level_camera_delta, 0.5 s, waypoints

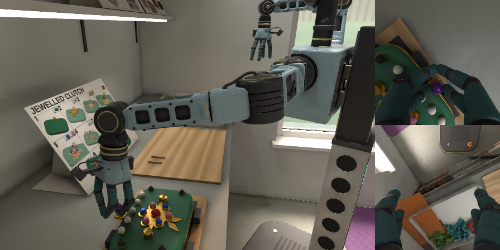R 362 149 1307, 0 100 0, -62 0 -78, 112, tips 19 -66 131, 19 66 131, -19 66 131, -19 -66 131. L -176 405 496, -10 99 -10, -69 1 72, 0, tips 19 5 130, 19 -6 130, -19 -17 131, -19 16 131. Base. Camera 476, 0 36 93, 100 0 0

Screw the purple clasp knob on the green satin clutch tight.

R500500501500500500500 L496499511501583500501t500491496i500515492m500516493r500483493 B500500500
